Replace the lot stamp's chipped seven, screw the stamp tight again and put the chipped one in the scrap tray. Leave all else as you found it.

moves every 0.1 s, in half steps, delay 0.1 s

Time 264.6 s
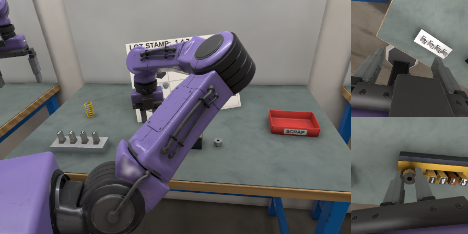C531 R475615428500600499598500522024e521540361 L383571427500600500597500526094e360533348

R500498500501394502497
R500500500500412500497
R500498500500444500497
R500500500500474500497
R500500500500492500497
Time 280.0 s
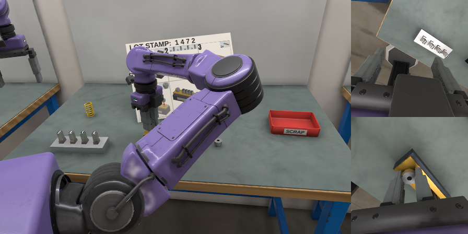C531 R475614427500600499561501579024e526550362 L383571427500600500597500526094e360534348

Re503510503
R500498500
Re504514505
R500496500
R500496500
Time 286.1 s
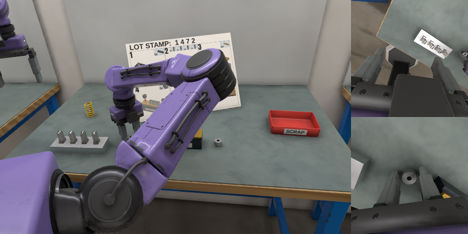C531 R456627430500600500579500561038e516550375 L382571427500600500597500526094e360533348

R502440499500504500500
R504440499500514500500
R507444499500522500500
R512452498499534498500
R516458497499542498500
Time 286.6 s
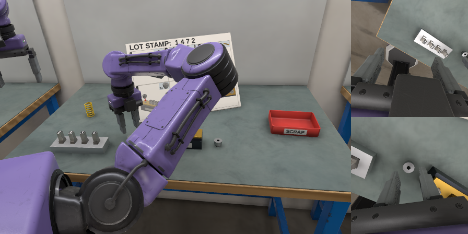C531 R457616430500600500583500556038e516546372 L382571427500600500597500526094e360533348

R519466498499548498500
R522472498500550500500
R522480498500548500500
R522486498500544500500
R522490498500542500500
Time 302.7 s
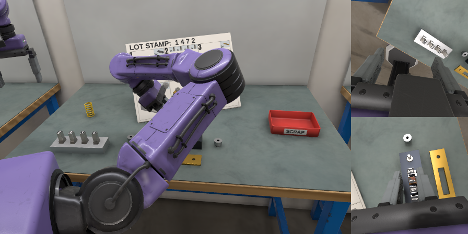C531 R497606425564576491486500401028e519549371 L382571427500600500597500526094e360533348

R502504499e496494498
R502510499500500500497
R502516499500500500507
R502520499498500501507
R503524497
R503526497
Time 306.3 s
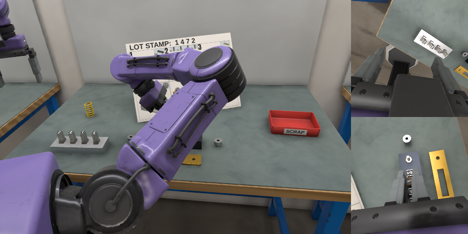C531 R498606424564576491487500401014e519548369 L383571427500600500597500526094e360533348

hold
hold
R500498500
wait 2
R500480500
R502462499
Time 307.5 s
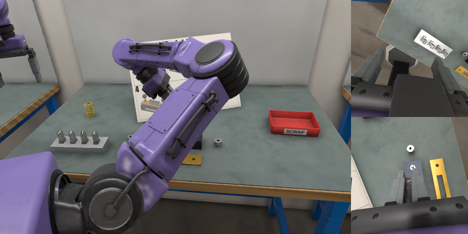C531 R503595425564577491486500401014e520544366 L382571427500600500597500526094e360533348

R610488524
R606494522
R602498520
R601500518
R601502518
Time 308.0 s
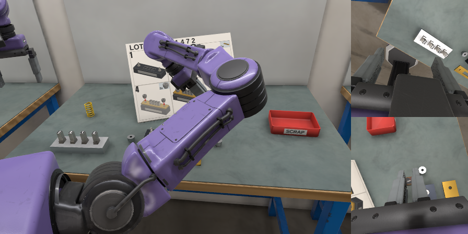C531 R524593430563577491486500401014e528551361 L383571427500600500597500526094e360533348

R602504520e528560490
R603506519
R603508519
R603508519
R602508517
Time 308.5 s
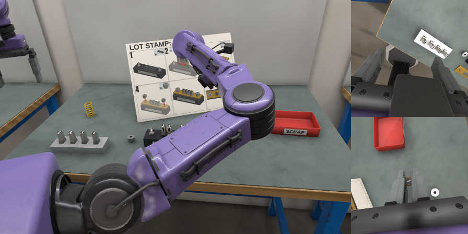C531 R545594434563577491486499401014e533562359 L383571427500600500597500526094e360534348

R602508517
R601508518
R599510520
R597512521
R596514519
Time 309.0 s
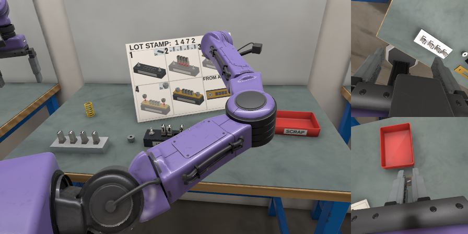C531 R565597437563577490485499401014e534567359 L383571427500600500597500526094e360534348

R598514518
R599514517
R600524521
R599536522
R581550519
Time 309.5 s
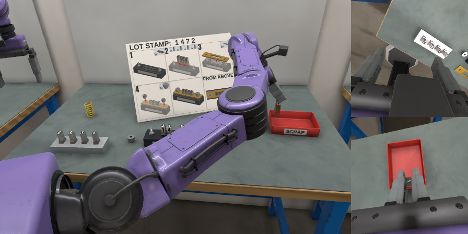C531 R585601440563577490485499401014e532566364 L383570427500600501597500526094e360534348

R555558514
R528560508
R511554504
R501538502
hold
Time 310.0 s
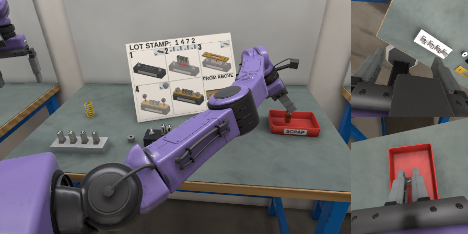C531 R595612442564577491486500401014e528568369 L383571427500600500597500526094e360534348

hold
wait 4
R500500500
R500502500
R498504501
R498504501
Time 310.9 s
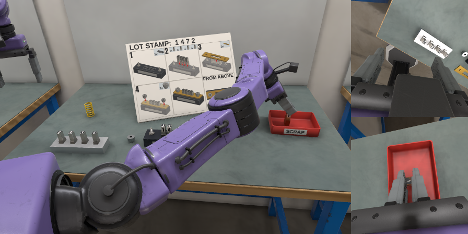C531 R595614442564577491486500401014e528569369 L383571427500600500597500526094e360534348

R498504501
R500504500
R499504498
R499504498
R499504498
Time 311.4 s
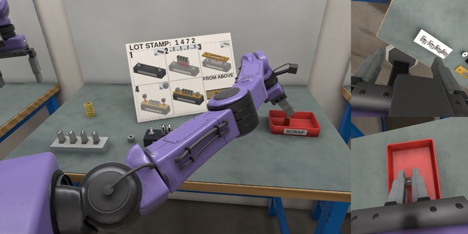C531 R594615443564577491486500401014e528569370 L383571427500600500597500526094e360534348

R499506498
R500498500
hold
hold
hold
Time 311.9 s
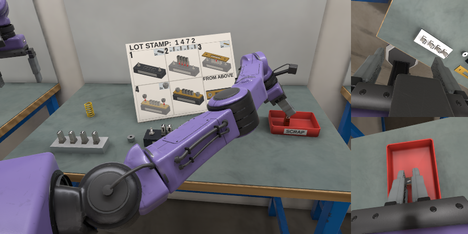C531 R594615443564577491486500401014e528569370 L382571427500600500597500526094e360534348

hold
hold
R499500498500500500514
hold
hold
hold
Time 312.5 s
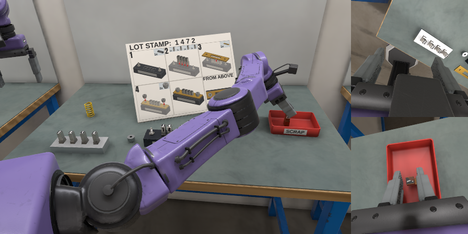C531 R594615443564577491486500401028e528569370 L383571427500600500597500526094e360534348

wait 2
R500480500
R501458502
R496440501500496500500
R484436500499492498500
R459442495499482498500
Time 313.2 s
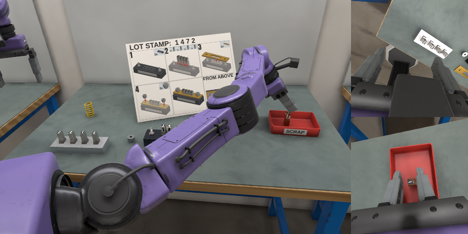C531 R594609443564577491487500401028e528568370 L383571427500600500597500526094e360534348

R433452491499472498500
R408462485500462500500
R391470481500454500500
R385478480500452500500
R389486482500452500500
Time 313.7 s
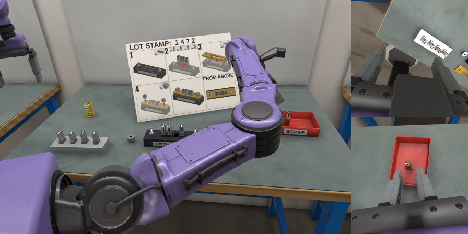C531 R579600441564576506510500400028e537571356 L383571427500600500597500526094e360534348

R400492486500456500500
R410494488498458501500e512552467
R417496491498460501500 Le500500500
R420496491498460501500e505532475
R420496491498460501500 Le500506500
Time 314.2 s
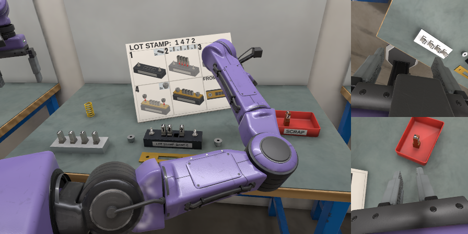C531 R559599438559576525540500408028e541584347 L382570427500600500597500526094e360533348

R420496491497460503500
R421500490497460503500
R421498490497460503500
R423500491498460504500
R424498490498460504500
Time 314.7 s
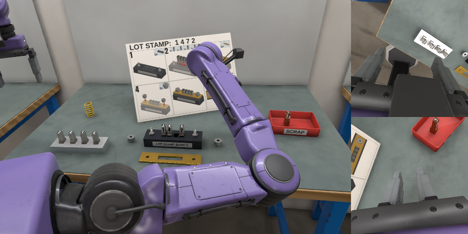C531 R543598437549577540564499423028e541591344 L382571427500600500597500526094e360534348

R426498491495460504500e503510487
R426498491495460504500
R424500490495460504500e503496487
R424500490497460503500
R424498490497458503500
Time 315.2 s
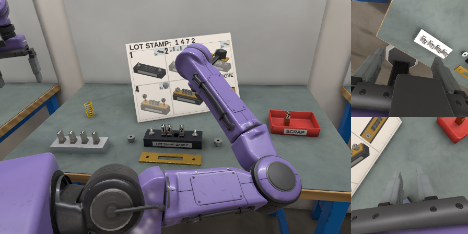C531 R528598435535579550583499444028e542594341 L383571427500600500597500526094e360534348

R424498490497458503500
R424498493497460503500
R424498493497460503500
R424498493496460501500
R424498493496460501500
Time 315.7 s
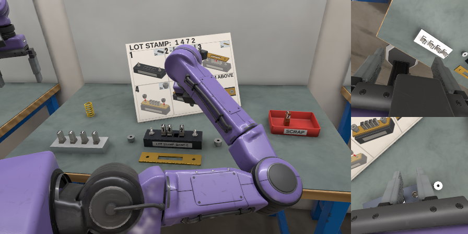C531 R513597434519581556595500469028e542594340 L383571427500600500597500526094e360533348

R424498493497460500500
R424498493498460501500
R424498493498460501500
R426500491498460501500
R427500490498460501500
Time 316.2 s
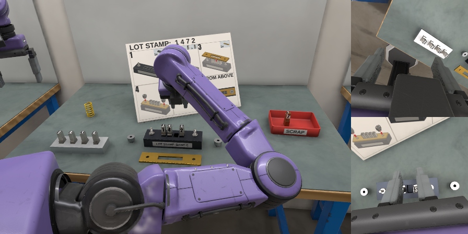C531 R497597432503582557600499496028e542592342 L383571427500600500597500526094e360533348

R426500489500458500500
R424500490501458502500
R423500491501460502500
R423500491501460502500
R421502490501460502500
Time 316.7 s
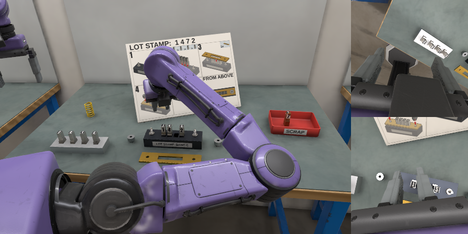C531 R482597431486582556597499525028e541589344 L383571427500600500597500526094e360533348

R423502488503460503500
R426502489504460502500
R426502489504460502500
R426502489503460503500
R424504490504458505500
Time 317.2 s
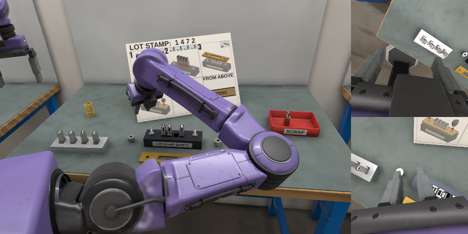C531 R467598429471581551586499551028e541584347 L383571427500600500597500526094e360533348

R424502490504460505500
R424502490504460505500
R426502489504460505500
R426504489504460505500
R426504489503460503500e483462530
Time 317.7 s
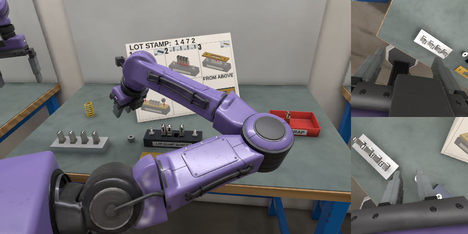C531 R451598427455579543569499573028e539576351 L383571427500600500597500526094e360533348

R426506489501460504500
R426506491501460504500
R428506492501460504500
R434506492501462502500e472480544
R440506493501466502500e473512548
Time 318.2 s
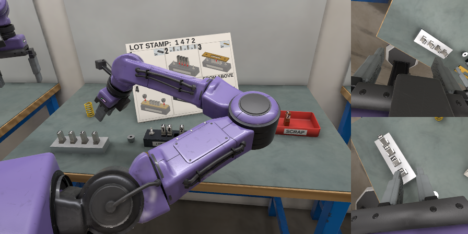C531 R436599425444577529546500589028e535567358 L383571427500600500597500526094e360534348

R449508495501472502500e477542550 Le500498500
R457508494501476502500e478560549
R462508498500480503500e476570546
R461514496500478503500e471582547 Le500498500
R458522496498476501500e461596550
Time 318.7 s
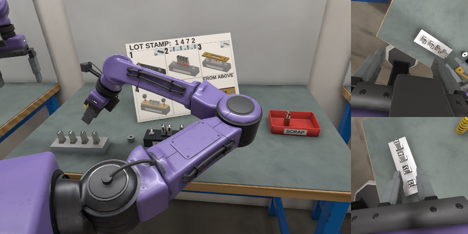C531 R427601424439577518528499596028e530573368 L383571427500600500597500526094e360533348

R453528497498474501500e450608549 Le499492498
R456532497498476501500e445610543
R460528499500480503500e446600532
R475522498
R487514500501494502500
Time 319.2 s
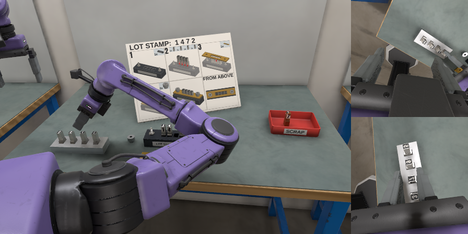C531 R418606423436577507512500599028e520593378 L382571427500600500597500526094e360534348

Re490518503
hold
hold
R499498498
hold
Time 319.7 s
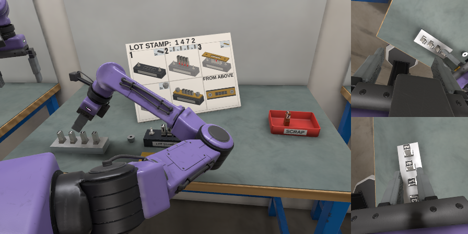C531 R417608423436577507510500599028e518598379 L382571427500600500597500526094e360534348

R499500498500500500503
R500506500
R500512500500500500494e496514498
R500518500
R500522500e492530496
R500524500e492532494
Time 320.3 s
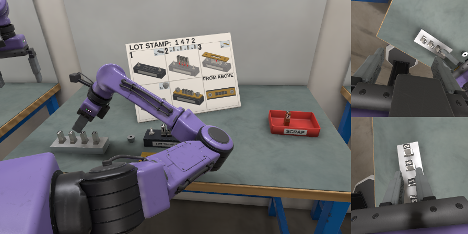C531 R417609423436577507510500599025e518600378 L383571427500600500597500526094e360534348

R500524500e489534493
R500518500
R500514500500500500503e492520496
R500508500
hold
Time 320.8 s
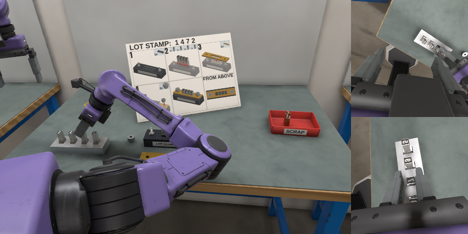C531 R417613423436577507510500599025e516605377 L383571427500600500597500526094e360533348

R500500500500500500495
R499500498
hold
hold
R500500500
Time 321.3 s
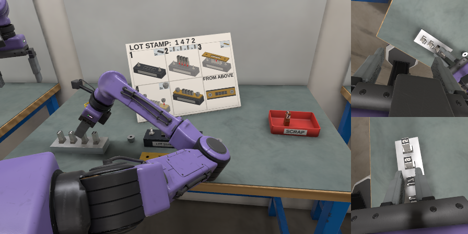C531 R417614423436577507510500600023e516606377 L382571427500600500597500526094e360533348

hold
hold
R500500503500500500496
R500500503500500500477
R500500503
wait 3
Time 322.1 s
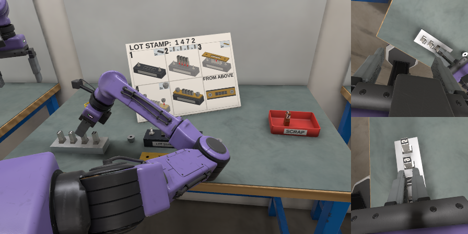C531 R417614424436576506510500600014e516606377 L382571427500600500597500526094e360533348

R500498500
R500494500
R500490500
R500486500
R500484500e504482505
R500482500
R500482500e507474505
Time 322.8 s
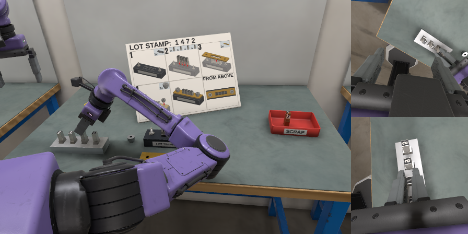C531 R417612424436577506510500600014e516605378 L383571427500600500597500526094e360533348

R500482500
R500482500e507474505
R500482500
R500482500e507476505
R500482500
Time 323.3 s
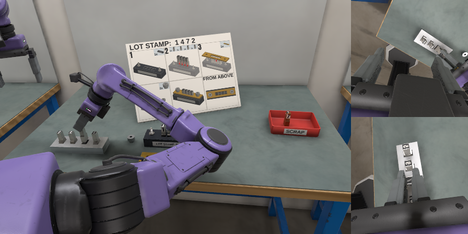C531 R417608424436577507510500599014e517600379 L382571427500600500597500526094e360534348

hold
R500492500
hold
hold
hold
R500484500e504480502
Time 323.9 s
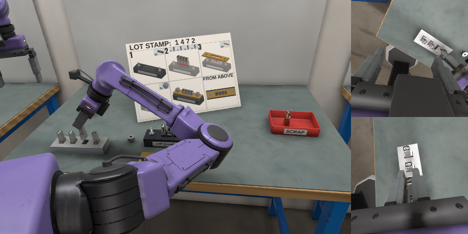C531 R417606424436577506510500599014e517598379 L383571427500600500597500526094e360534348

R500470500500502500500
R501454502500506500500
R500448500500508500500
R505452503500514500500
R511464504500520500500
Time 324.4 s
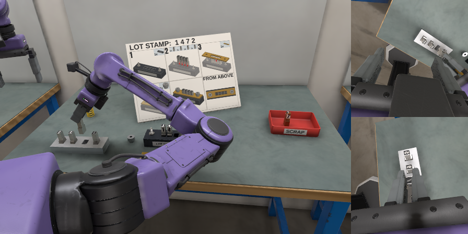C531 R417600424436577508513500599014e517594380 L382571427500600500597500526094e360534348

R519474505500530500500e526468484
R528480506500538500500
R536484506501544502500
R540488508500546500500e539464465
R542490510500544500500 Le500502500
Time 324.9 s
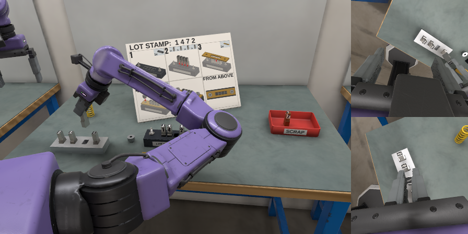C531 R422595425440576523536500593014e522588377 L382571427500600500597500526094e360533348

R539490509500542500500e530466470
R536494506500542500500 Le501514502
R535492505500540500500e522476477
R535496502500540500500 Le501512502
R535496505500540500500
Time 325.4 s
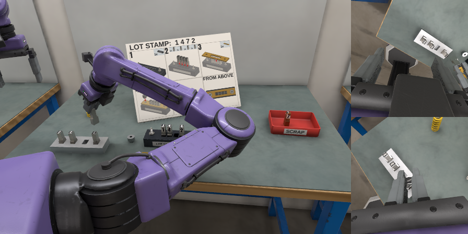C531 R430593427449576540562500579014e527583372 L382571427500600500597500526094e360533348

R535498505500540500500
R535498505500540500500
R535498505500540500500
R537498504500540500500
R538498505500540500500
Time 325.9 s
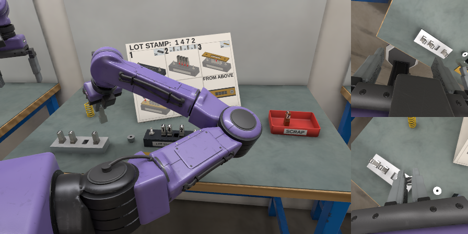C531 R437593428462576552581500558014e530581369 L382571427500600500597500526094e360534348

R538498505500540500500
R537498504500540497500
R537500501499540498500
R537498501500540500500
R537498501500540500500
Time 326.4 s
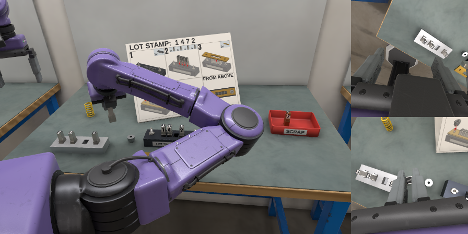C531 R445593429478577560594500534014e531579368 L383571427500600500597500526094e360534348

R538498502502540499500
R538498502502540499500
R538500502500540500500
R538498502500540500500
R537500501500540500500
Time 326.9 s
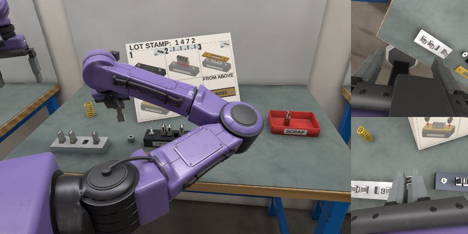C531 R452593429494576564600500509014e530578368 L383571427500600500597500526094e360534348

R537498501499540498500
R538500499499540498500
R540498501499540498500
R540498501500540500500
R538498499500540500500
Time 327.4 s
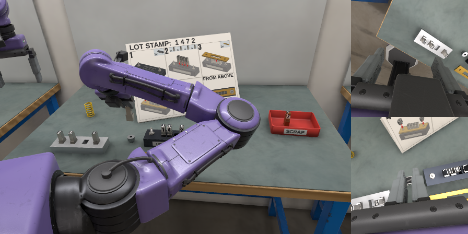C531 R460593429514577562598500478014e529576370 L382571427500600500597500526094e360534348

R540498498502540499500e494496508
R540498498502540499500
R540500498502540499500
R540500498500540500500
R540500498500540500500
